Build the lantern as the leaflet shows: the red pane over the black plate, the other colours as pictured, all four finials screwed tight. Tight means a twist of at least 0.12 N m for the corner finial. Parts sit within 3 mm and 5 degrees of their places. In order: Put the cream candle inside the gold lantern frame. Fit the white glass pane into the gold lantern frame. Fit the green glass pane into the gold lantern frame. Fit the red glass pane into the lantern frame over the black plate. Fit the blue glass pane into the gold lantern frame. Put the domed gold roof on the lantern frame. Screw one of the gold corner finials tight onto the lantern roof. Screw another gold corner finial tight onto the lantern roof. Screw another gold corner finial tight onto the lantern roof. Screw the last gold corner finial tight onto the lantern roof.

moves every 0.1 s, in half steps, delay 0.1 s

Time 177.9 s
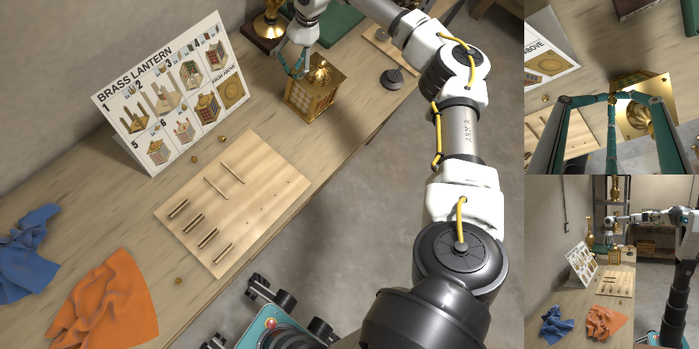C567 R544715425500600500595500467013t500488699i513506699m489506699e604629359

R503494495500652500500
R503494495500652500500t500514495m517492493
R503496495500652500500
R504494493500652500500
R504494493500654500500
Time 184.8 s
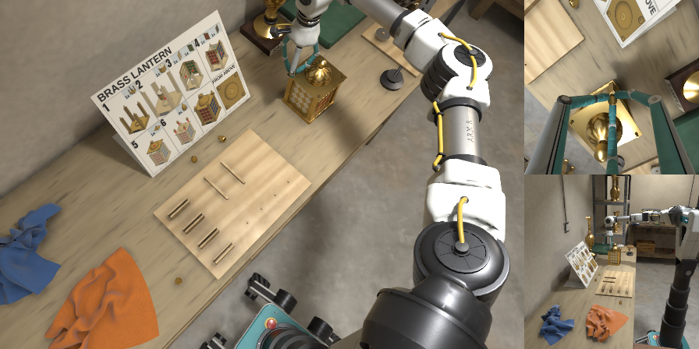C567 R544715425499600500548501588013t500488698i513505699m490508699e605628359

R502496496500632500500t500519493i470489487m527480486
R502496496500634500500t500522491i467488485m530479484
R502496496500634500500t500523491i466487484m531478483
R502496496500634500500
R503496495500632500500i465488484m531477483
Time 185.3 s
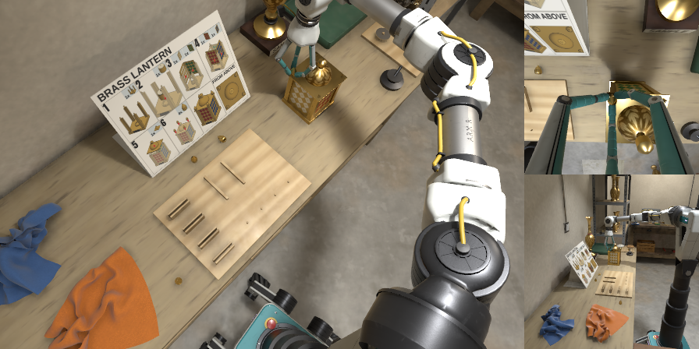C567 R544715425499600500599501510012t500488698i513505699m490508699e605628359

R503496495500632500500
R503496495500632500500
R503496495498634499500
R503496495498610499500i465489484
R501496494500568500500
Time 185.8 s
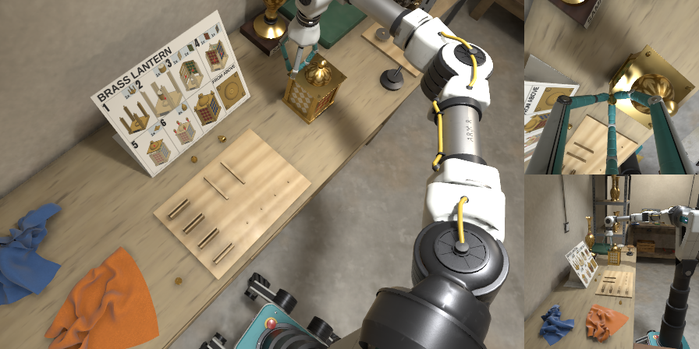C567 R544715425499600500565500424012t500488698i512505699m489507699e605629359

R502496492
hold
Rt500523490i465490484m531478483
hold
R501496494498504499500
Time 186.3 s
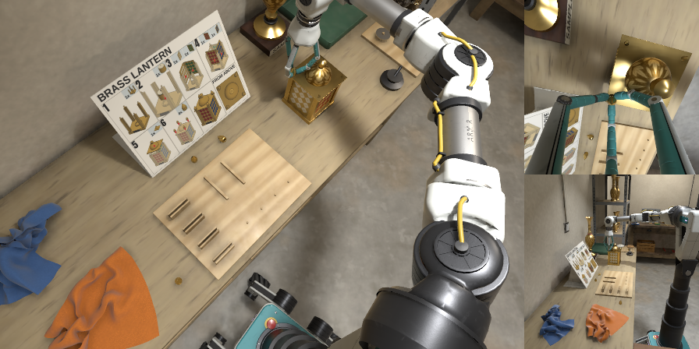C567 R544715425499600501548501412012t500488698i511505699m488506699e605629359

R501496494498522499500
R499496493500542500500
R499496493500558500500
R500496491500564500500
R499496493500560500500
